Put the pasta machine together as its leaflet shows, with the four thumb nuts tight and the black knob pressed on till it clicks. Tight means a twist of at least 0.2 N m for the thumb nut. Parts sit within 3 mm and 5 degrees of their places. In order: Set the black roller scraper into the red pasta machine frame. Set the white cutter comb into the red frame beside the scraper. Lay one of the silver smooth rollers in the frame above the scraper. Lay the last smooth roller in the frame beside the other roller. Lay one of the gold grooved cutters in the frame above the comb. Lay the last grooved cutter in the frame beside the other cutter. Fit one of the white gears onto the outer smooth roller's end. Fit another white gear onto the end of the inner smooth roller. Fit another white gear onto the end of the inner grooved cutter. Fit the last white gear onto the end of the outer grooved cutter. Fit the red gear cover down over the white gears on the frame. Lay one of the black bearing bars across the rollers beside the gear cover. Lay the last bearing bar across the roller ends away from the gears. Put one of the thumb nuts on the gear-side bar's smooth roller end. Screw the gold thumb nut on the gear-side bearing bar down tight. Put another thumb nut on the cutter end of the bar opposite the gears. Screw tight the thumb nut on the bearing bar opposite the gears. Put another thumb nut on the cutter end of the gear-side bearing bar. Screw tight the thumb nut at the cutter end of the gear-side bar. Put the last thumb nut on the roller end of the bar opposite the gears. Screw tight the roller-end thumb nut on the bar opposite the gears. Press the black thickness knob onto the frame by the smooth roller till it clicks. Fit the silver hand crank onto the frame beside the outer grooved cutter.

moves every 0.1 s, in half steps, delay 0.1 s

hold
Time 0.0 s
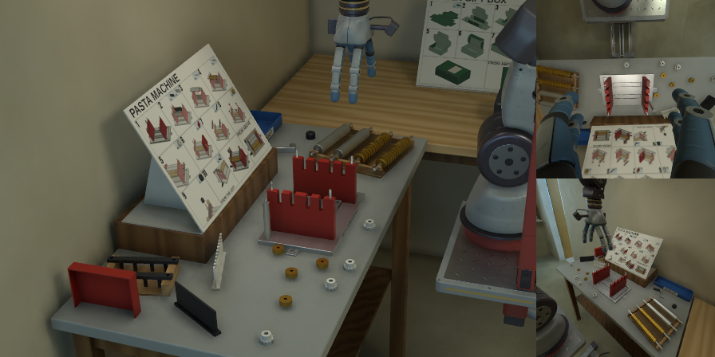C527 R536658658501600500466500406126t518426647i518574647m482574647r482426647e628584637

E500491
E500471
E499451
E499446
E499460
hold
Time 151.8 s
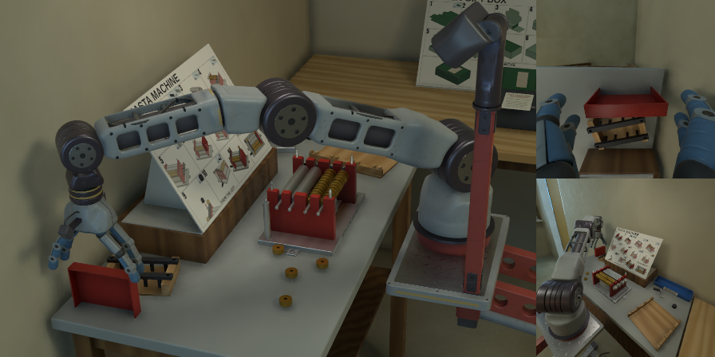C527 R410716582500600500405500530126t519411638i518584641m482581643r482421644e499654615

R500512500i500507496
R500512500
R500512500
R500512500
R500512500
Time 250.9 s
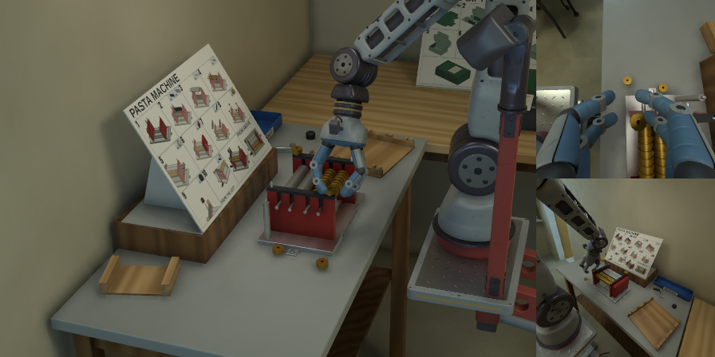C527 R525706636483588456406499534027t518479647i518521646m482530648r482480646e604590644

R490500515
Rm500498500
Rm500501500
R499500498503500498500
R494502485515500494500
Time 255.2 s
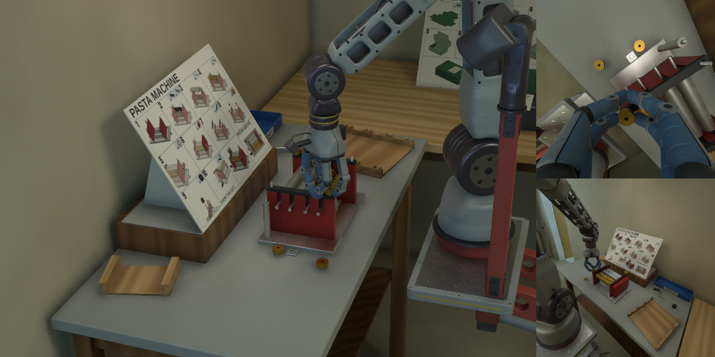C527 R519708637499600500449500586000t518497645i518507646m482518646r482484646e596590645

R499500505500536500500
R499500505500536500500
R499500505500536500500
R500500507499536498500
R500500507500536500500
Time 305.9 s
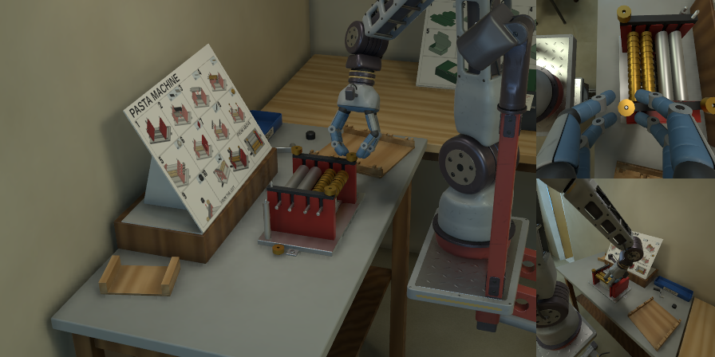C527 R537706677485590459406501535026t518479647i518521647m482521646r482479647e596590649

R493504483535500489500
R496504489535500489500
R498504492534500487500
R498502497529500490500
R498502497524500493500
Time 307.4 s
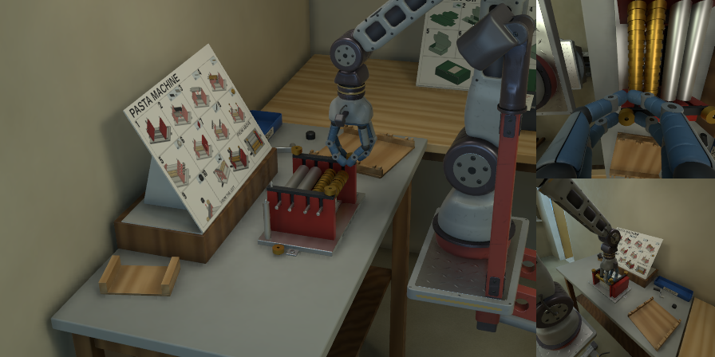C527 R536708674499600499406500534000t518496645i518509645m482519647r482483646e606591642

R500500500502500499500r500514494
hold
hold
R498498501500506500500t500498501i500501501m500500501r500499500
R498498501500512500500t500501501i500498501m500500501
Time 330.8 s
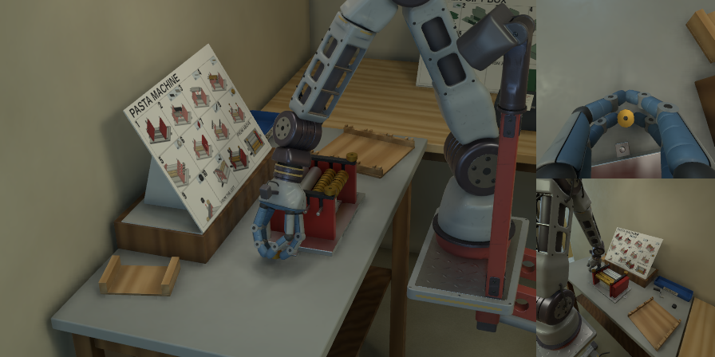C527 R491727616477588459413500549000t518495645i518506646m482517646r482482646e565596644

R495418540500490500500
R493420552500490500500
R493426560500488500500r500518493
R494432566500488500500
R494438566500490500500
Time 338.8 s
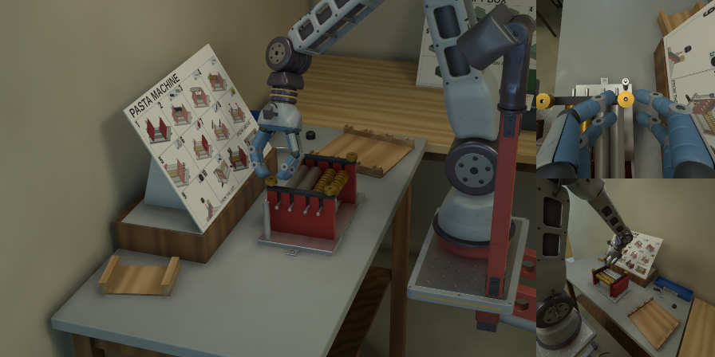C527 R491706654484588456406501535026t518479647i518521646m482522647r482479647e574594655

R479502408
R523500424m500501500r500513498
R569500492r500509498
R562498557r500503499
R519500590
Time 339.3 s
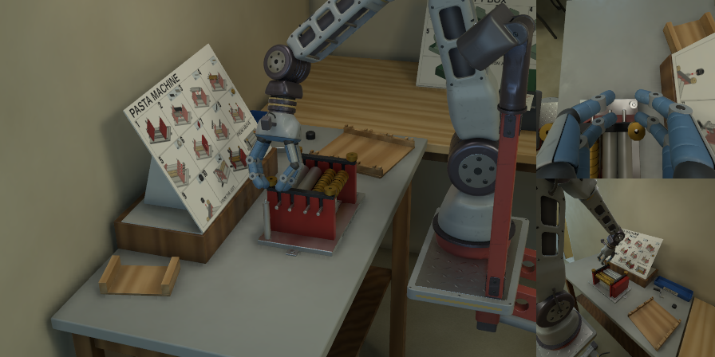C527 R495705645484588456406500534026t518478647i518521646m482535649r482479646e577593652

R474502572m500484497r500499500
R433500508m500490498
R439502445m500498499
R481500410
R524498426m500501500r500513499
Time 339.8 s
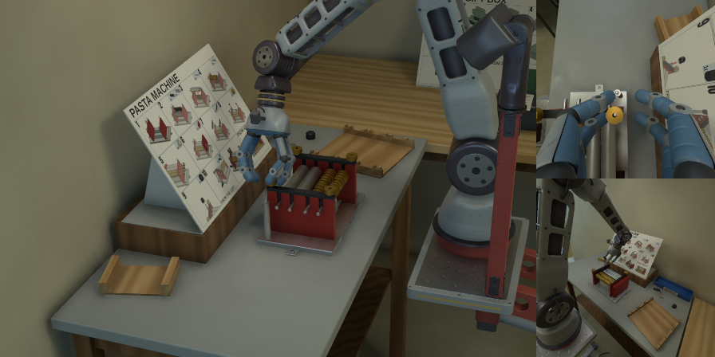C527 R486706644485589456406501534026t518479647i518521646m482520646r482472647e570595653

R567500492r500509499
R561500555r500503500
R519500590
R475502574m500485497r500499500
R433500508m500490498
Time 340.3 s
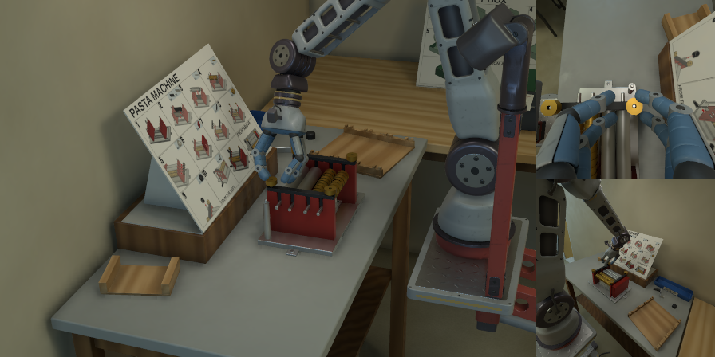C527 R493706654484588456406501534026t518478647i518521646m482523647r482479647e574594655

R439502445m500497500
R480502408m500500501
R523498427m500501500r500513498
R568500493r500509499
R564498556r500503500
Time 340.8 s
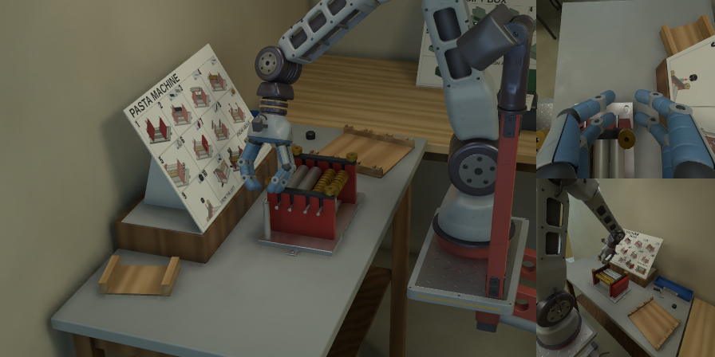C527 R490706641485589456406501534026t518478647i518521646m482521647r482478647e572594651

R519500590
R474502572m500484497r500499500
R432500507
R439502445m500497500
R481502410
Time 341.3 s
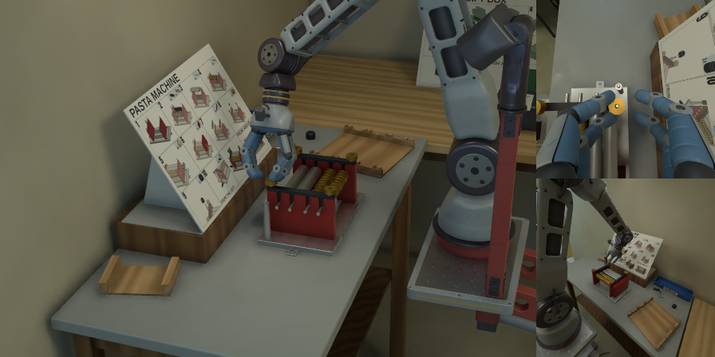C527 R487706650486589456406502534026t518478647i518521646m482520646r482467648e569595655

R524500426m500501500r500513498
R567500492
R561498555
R519500590r500501500
R475502574m500485497
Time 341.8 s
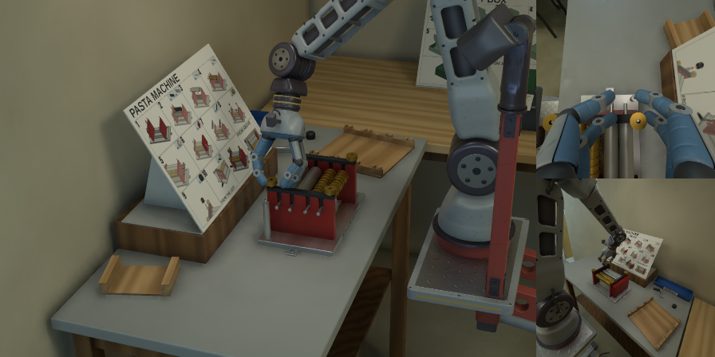C527 R495706647484588456406500534026t518478647i518521646m482535649r482479646e577593652

R433500508m500489498r500499500
R438500444m500497500
R480502408
R523498427m500501500r500514498
R568500493m500501500
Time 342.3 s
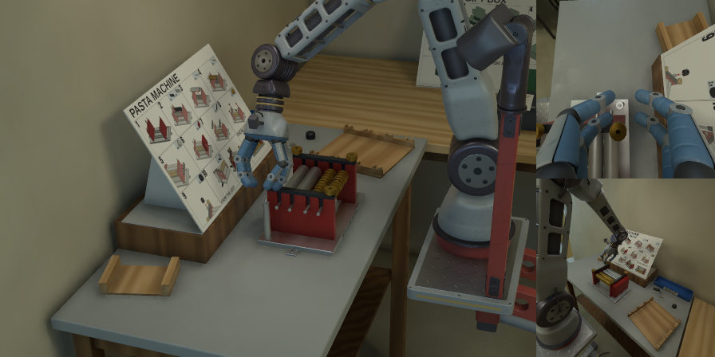C527 R488706640485589456406501534026t518478647i518521646m482520647r482477647e572594651

R564498556r500503500
R519500590r500500501
R474504572m500484497
R433502508
R439500445m500497499
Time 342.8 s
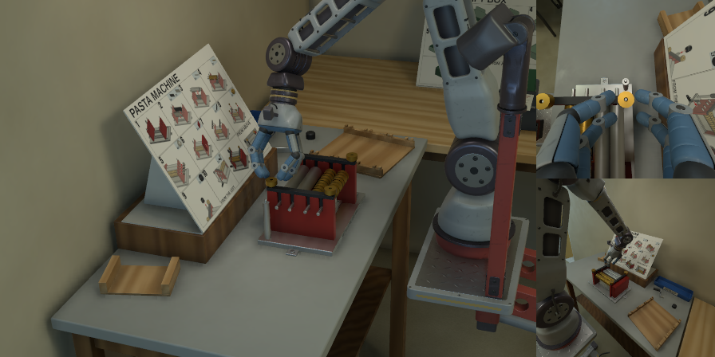C527 R491706654484588456406501534026t518478647i518521646m482522647r482479647e574594655

R481500410
R523500427m500501500r500513498
R567500492
R561498555r500502499
R519500590
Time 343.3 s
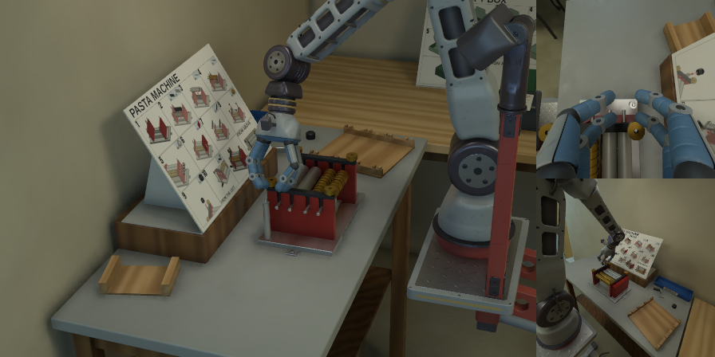C527 R494706643484588456406500534026t518478647i518521646m482529648r482479647e575593651

R474504572m500485497
R433500508m500490498
R439500445m500497500
R481500410
R524502426m500501500r500514498
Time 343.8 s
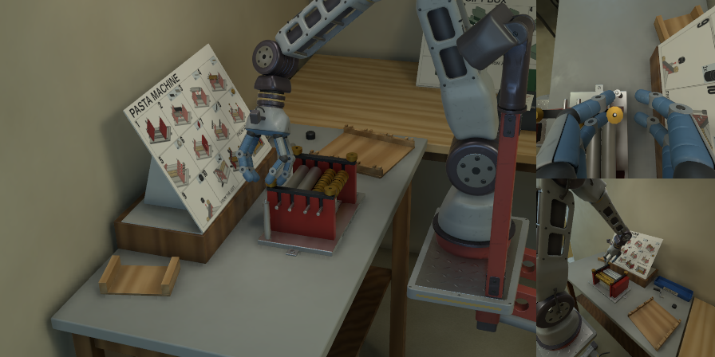C527 R486706644485589456406501534026t518478647i518521646m482520647r482472648e570595653

R567500492
R561498555r500502500
R519500590
R475504574m500485497
R433502508m500490498
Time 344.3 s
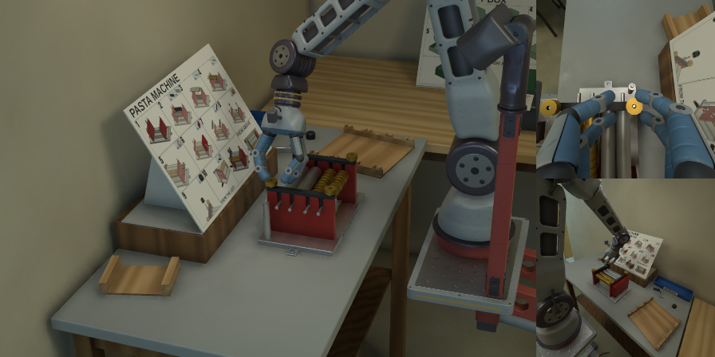C527 R494706653484588456406500534026t518478647i518521646m482526647r482479647e576593653

R439500445m500497500
R480500408
R523498424m500501500r500513498
R567502492r500509498
R559498547r500502500
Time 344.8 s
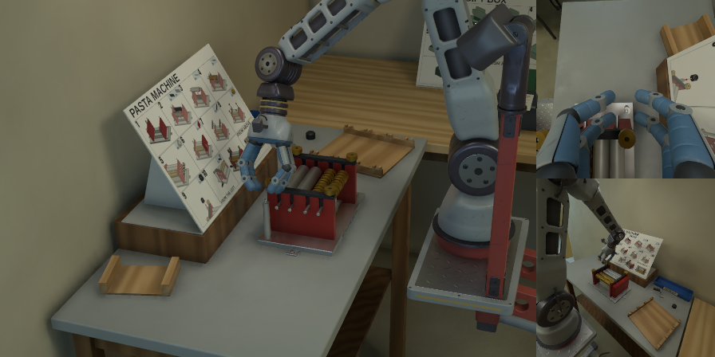C527 R492706642485589456406501534026t518478647i518521646m482521646r482479646e575593651

R508500562
R484502553m500486497
R484502528m500485497
Rm500496499
hold
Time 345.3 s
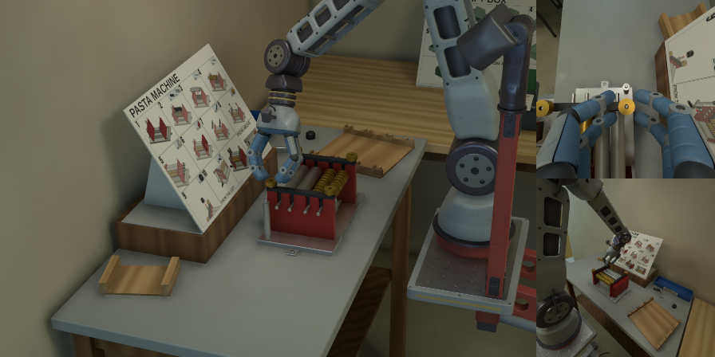C527 R492706651485588456406501534026t518478647i518521646m482520646r482479647e574594654

Rm500502501
R498500492508500498500
R492502477521500493500
R490502471531500489500
R491504475534500487500
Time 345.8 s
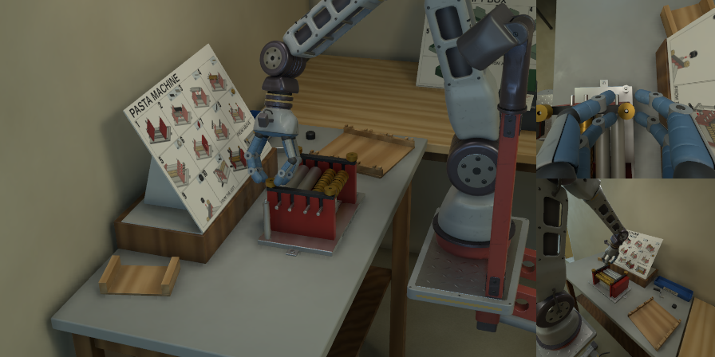C527 R491707648489594468406501534026t518478647i518521646m482521647r482479647e574594651

R494504485534500487500
R497506490534500487500
R499504494533500490500
R498504497527500491500
R499502498519500494500
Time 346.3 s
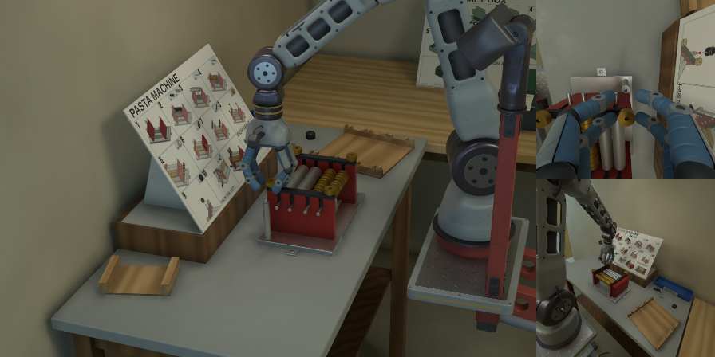C527 R491708646498600494406500534026t518478647i518521646m482521647r482479647e572594647

hold
hold
hold
Rt500507500i500495499m500494499r500506499
Rm500492498r500508498
Rt500508500i500495500m500501500r500508498
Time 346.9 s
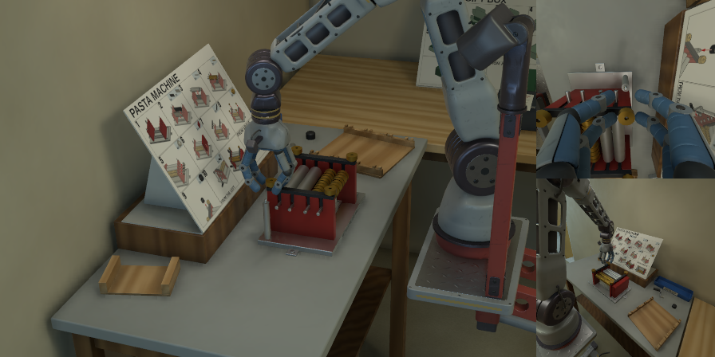C527 R491708647500600500406500535024t518480647i518520646m482521647r482480647e570595646

Rt500509499i500495500m500495500r500508498
Rt500509498i500495499m500491497r500508497
Rt500509498i500494499r500507498
Ri500494499m500492497
Rt500503499i500494499
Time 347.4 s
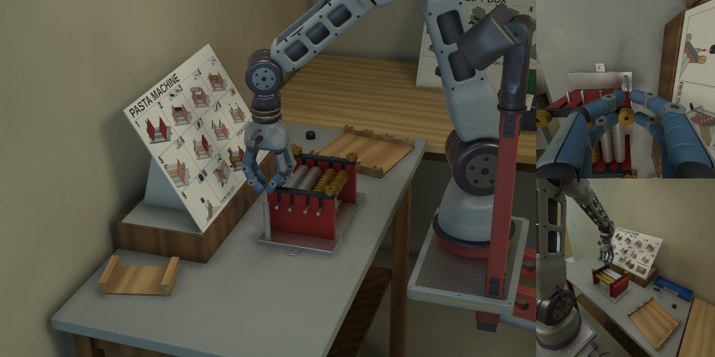C527 R491708647500600500406500534001t518495645i518512645m482519647r482483646e570595646

Ri500494498
Ri500494498
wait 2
R497500499500506500500t500500502i500500502m500499500r500499500
R497500499500512500500i500499502
R497500499500514500500t500501501i500497501
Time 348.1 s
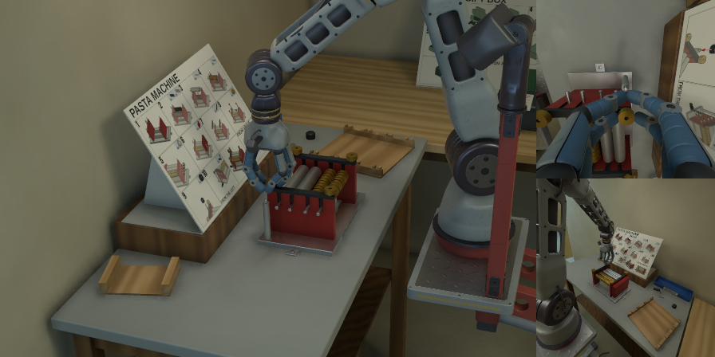C527 R490708647500600500407500536000t518495646i518509646m482519647r482482646e570595646

R497500499500514500500i500498499m500498499
R498502501500518500500t500507496i500489495m500488496r500511496
R497500502500524500500t500516491i500477487m500475490r500524490
R497500502500530500500t500523485i500467478m500464481r500535481
R497500502500534500500t500524485i500465476m500462479r500537480
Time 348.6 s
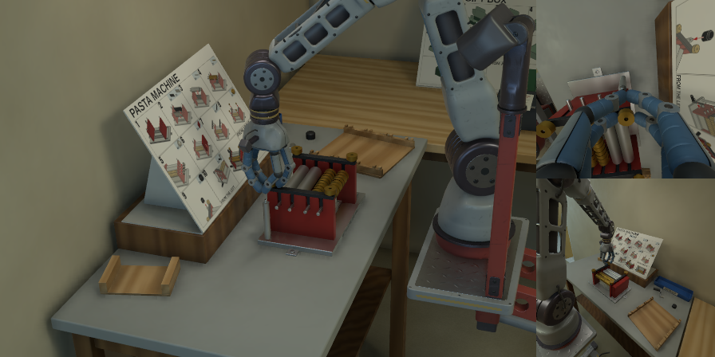C527 R490708647500600500415500552000t518497646i518507646m482518646r482483646e569595646

R496500505500536500500t500523485m500463479r500536479
R496500505500536500500t500523485
R496500505500536500500
R496498505500536500500
R496498505500536500500
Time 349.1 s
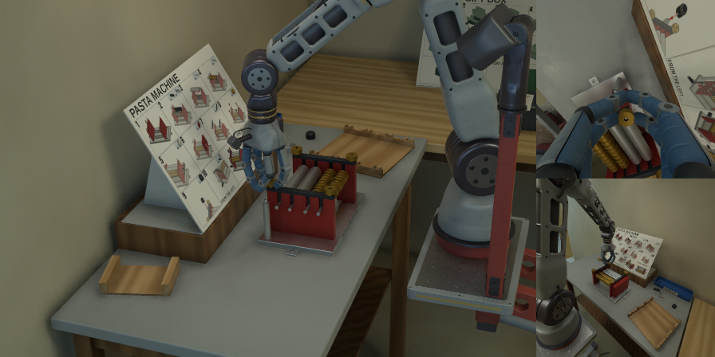C527 R488709648500600500435500576000t518497645i518507646m482518646r482483646e568595646

R498500504500536500500
R499500505500538500500
R499498505500538500500
R497498506498536501500
R494498506498536501500
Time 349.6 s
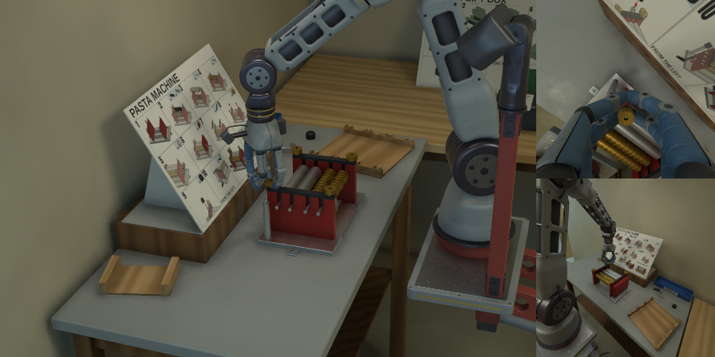C527 R488708649501600500464500593000t518497645i518507646m482517646r482483646e568595646

R493498504500536500500
R493498504501536502500m500465480r500536480
R493498504501538502500
R494498506501538502500
R496500505500536500500
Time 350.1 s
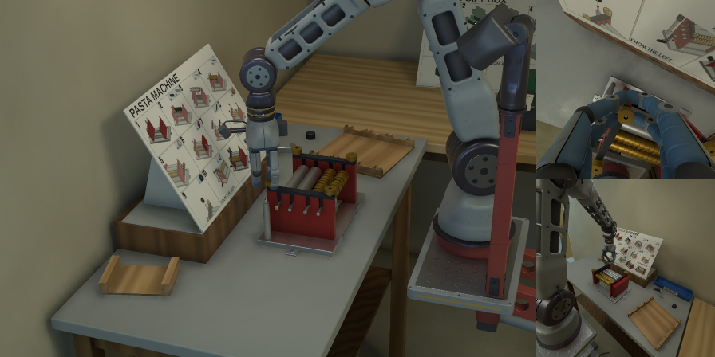C527 R488708650501600500492500600000t518497645i518507646m482516646r482483646e568595647

R499500505500536500500
R499500505500538500500
R500500504500536500500
R500500504500526500500
R501500502500518500500
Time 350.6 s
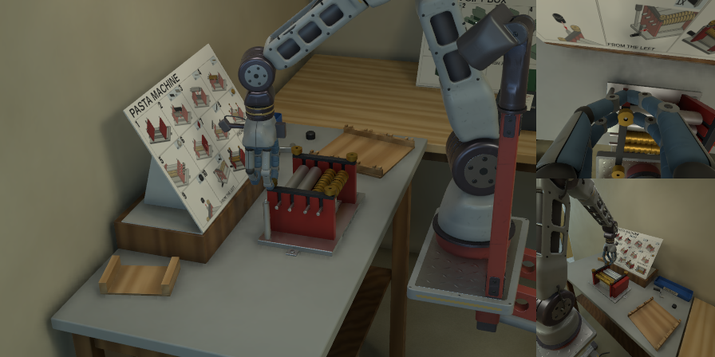C527 R488708652501600500524500597000t518497645i518507646m482517646r482483646e567596647

R501500502500514500500
R501500502500514500500
R501500502500514500500
R501500502500514500500
R501500502500514500500
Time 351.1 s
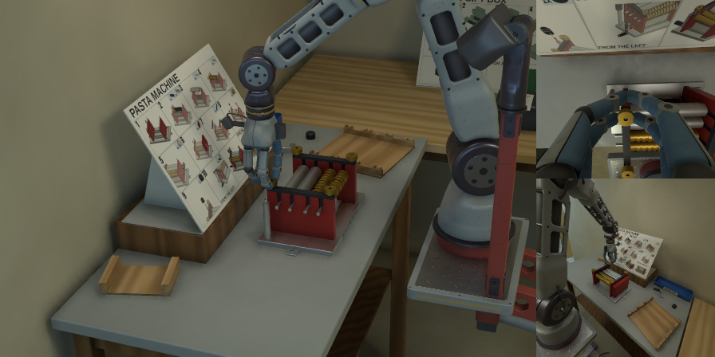C527 R488708652501600500537500593000t518497645i518507646m482517646r482483646e567595647

R501500502500514500500
R501500502500514500500
R500500500500496500500
hold
hold
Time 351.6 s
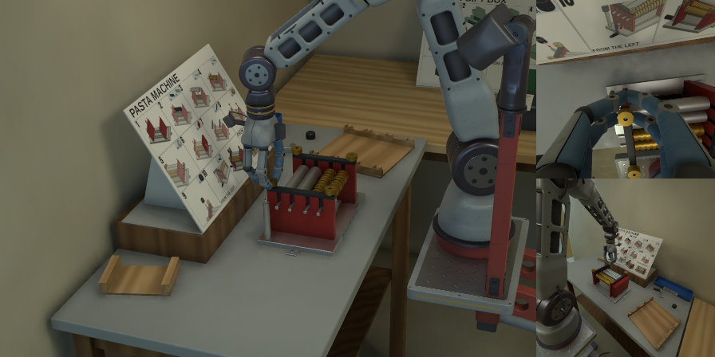C527 R488708653501600500542500591000t518497645i518507646m482516646r482483646e567595647

R500500500
hold
Rt500519488i500470480m500468483r500533482
R500498500t500504495i500487491m500482492r500518492
Rt500485500i500509499m500501499r500500499
Rt500481502i500518502m500508501r500493501
R501490502t500483503i500518503m500508501r500492501
R501472506500500500500m500507501
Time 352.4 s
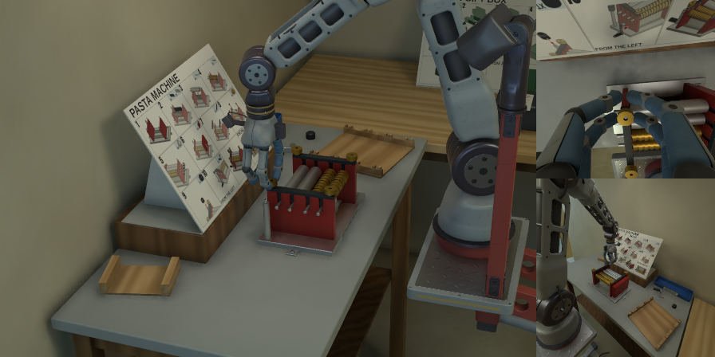C527 R488708653501600500540500591012t518485645i518513645m482520646r482480646e567595647

R504460523497494499500m500503500r500498500
R511460551494486501500m500500499
R517466578491480501500m500499500
R524470594491476501500
R524482602491474501500
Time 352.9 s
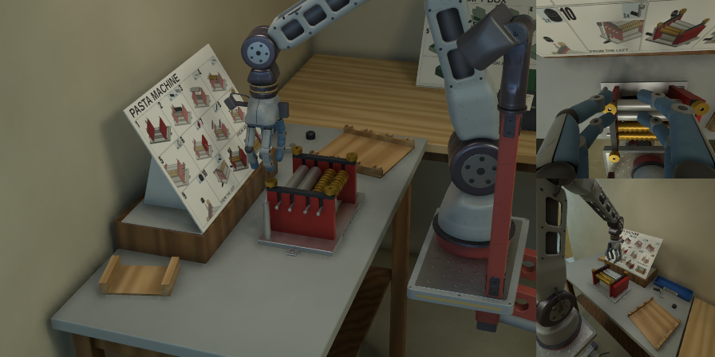C527 R491699664500600495530505595032t518476647i518524647m482525646r482475647e574594651

R524490606490474503500
R524502606489474504500
R526512605490474506500
R525522603491474508500
R524526602492474509500
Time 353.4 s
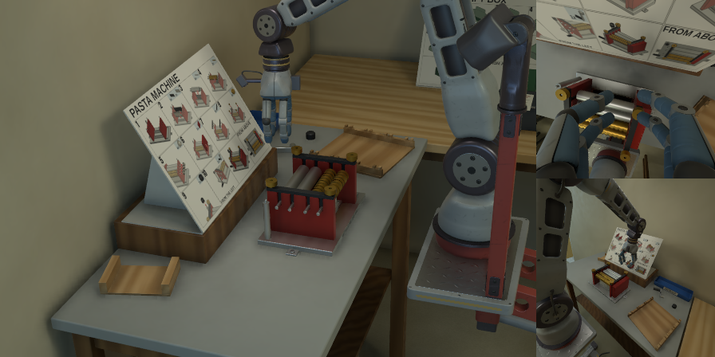C527 R496698689499599485509515598032t518476647i518524647m482525647r482475647e573595659

R525530601493474511500
R525530601494474513500
R525530603495474515500
R524532602496474516500
R525532601498476517500
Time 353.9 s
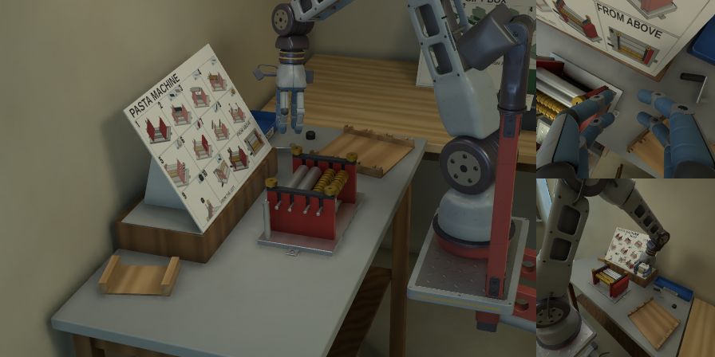C527 R503706717491597476482522596032t518476647i518524647m482525647r482475647e568600677

R525532601498476517500
R525530601499476519500
R525530601500476521500
R527530600503476521500
R526532598504476523500
